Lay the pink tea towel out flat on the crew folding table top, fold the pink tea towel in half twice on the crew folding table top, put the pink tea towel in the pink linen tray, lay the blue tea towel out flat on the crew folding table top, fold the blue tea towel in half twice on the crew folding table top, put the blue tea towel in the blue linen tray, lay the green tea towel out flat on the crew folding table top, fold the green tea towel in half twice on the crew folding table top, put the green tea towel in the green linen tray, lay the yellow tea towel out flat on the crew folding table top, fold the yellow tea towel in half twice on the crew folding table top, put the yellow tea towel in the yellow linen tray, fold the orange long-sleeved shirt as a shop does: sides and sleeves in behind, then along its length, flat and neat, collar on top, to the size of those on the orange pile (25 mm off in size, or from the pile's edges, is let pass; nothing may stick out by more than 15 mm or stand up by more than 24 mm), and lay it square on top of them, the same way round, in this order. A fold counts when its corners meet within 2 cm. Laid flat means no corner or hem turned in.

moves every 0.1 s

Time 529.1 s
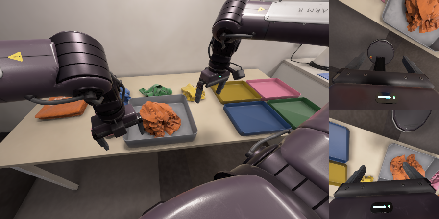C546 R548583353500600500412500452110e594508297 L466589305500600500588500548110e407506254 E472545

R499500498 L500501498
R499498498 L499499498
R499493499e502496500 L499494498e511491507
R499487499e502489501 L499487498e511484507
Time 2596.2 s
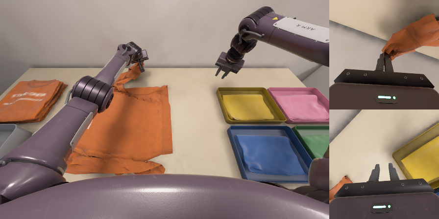C555 R577608387500596526587513452026e600531298 L461618439501571571403518483003e447565312 E500555

R500525499e498523502 L500524498e505516501
R500523498e498523502 L500522497e502520500
R500517498e498520501 L500517497e498522500
R499509499e497512501 L499509496e497515500
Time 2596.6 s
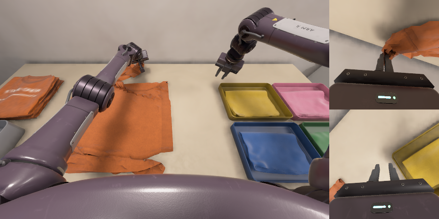C555 R577608386500596526587513452026e600531298 L461618439501571571403518483003e448564312 E500555

R499502499
hold
hold
hold
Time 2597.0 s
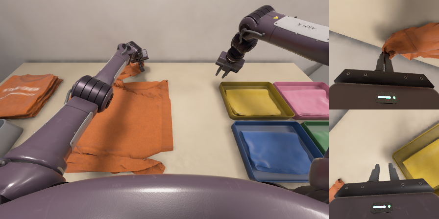C555 R577607387500596526587513452026e600530298 L461617439501571571403518483003e447565312 E500555

hold
L500500497
L502501496
L506503494
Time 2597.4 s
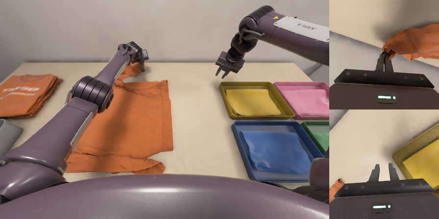C555 R577607387500596526587513452026e600530298 L462618438501571571403518483003e447565312 E500555

L508506492
L510507492
L511507493
L508505495
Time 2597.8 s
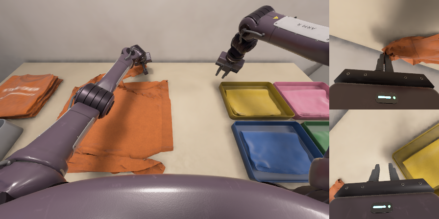C555 R577607387500596526587513452026e600530298 L466620436501571571403518483003e446571310 E500555

L504502496
L501501497
hold
hold
hold
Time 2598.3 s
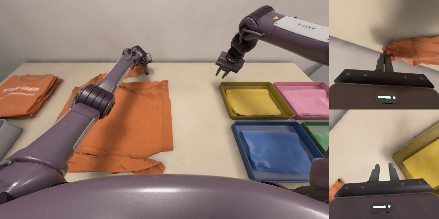C555 R577607387500596526587513452026e600530298 L467621436501571571403518483003e446571310 E500555

L500500498500499500517
hold
hold
hold
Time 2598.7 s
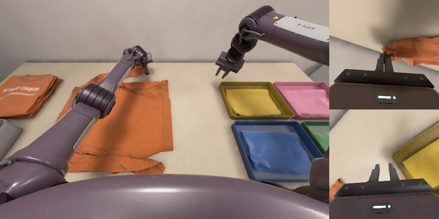C555 R577607387500596526587513452026e600530298 L467621436500571571403518482007e447571310 E500555

hold
hold
L499500497501500499520
hold
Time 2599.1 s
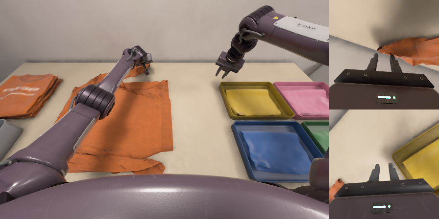C555 R577607387500596526587513452026e599530298 L467621436500570571403519482040e446572310 E500555

L499500498500500500500
hold
hold
L499501497
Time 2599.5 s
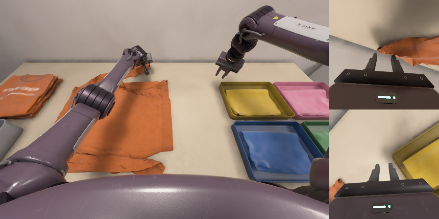C555 R577607387500596526587513452026e600530298 L467621436500571571403519482040e446571310 E500555

hold
hold
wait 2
Le502489503
L500500498e503484505
